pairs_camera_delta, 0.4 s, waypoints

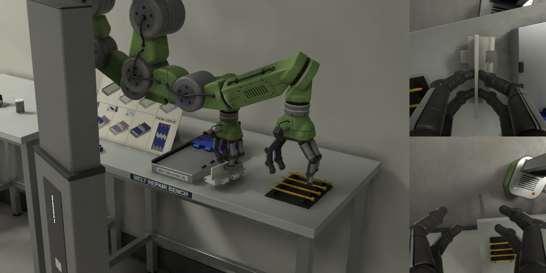R 216 85 1390, -2 94 35, -79 -23 57, 87, tips 18 -59 147, 18 44 146, -18 38 146, -18 -37 147. L 75 87 1827, -1 94 35, -69 -26 68, 0, tips 18 5 145, 18 -10 146, -18 -9 146, -18 6 146. Base. Camera 795, 1 -94 -35

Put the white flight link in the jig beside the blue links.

R: position x=+0 y=+0 z=+0 grip=-1 thumb thumb_x=+0 thumb_y=+0 thumb_z=+0 index index_x=+0 index_y=+0 index_z=-1 middle middle_x=+0 middle_y=+0 middle_z=+0 ring ring_x=+0 ring_y=+0 ring_z=+0 | L: position x=-6 y=-29 z=+0 rotation rx=-0.2 ry=+9.7 rz=+3.5 thumb thumb_x=+0 thumb_y=-29 thumb_z=-20 index index_x=+0 index_y=+41 index_z=-31 middle middle_x=+0 middle_y=+42 middle_z=-32 ring ring_x=+0 ring_y=-40 ring_z=-32 | base forward=+0 left=+0 turn_left=+0.0
